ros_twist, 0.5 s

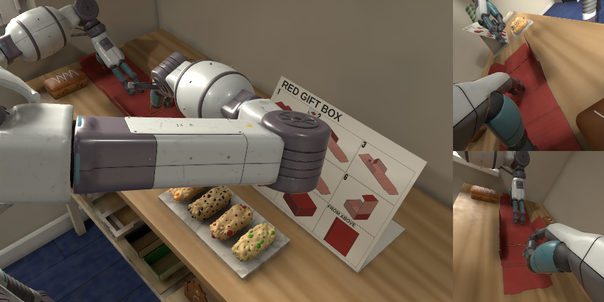R 568 48 102, -6 9 -99, 69 73 2, 0, tips 44 96 117, 40 136 150, 8 50 81. L 682 389 13, 18 0 -98, 11 99 2, 119, tips 16 17 150, 32 -148 145, 1 -157 148. Base. Camera -119 -759 938, 56 46 -68, 64 -77 0

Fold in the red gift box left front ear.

right_twist: {linear: {x: -0.195, y: 0.069, z: -0.024}, angular: {x: -0.42, y: -0.21, z: -0.17}}
right_gripper: {position: 0.000}
right_thumb: {thumb_x: 0.000, thumb_y: 0.000, thumb_z: 0.000}
right_index: {index_x: 0.000, index_y: 0.000, index_z: 0.000}
right_middle: {middle_x: 0.000, middle_y: 0.000, middle_z: 0.000}
left_twist: {linear: {x: 0.000, y: 0.000, z: 0.000}, angular: {x: 0.00, y: 0.00, z: 0.00}}
left_gripper: {position: 0.119}
left_thumb: {thumb_x: 0.000, thumb_y: 0.000, thumb_z: 0.000}
left_index: {index_x: 0.000, index_y: 0.000, index_z: 0.000}
left_middle: {middle_x: 0.008, middle_y: 0.008, middle_z: 0.004}
cmd_vel: {linear: {x: 0.000, y: 0.000}, angular: {z: 0.000}}
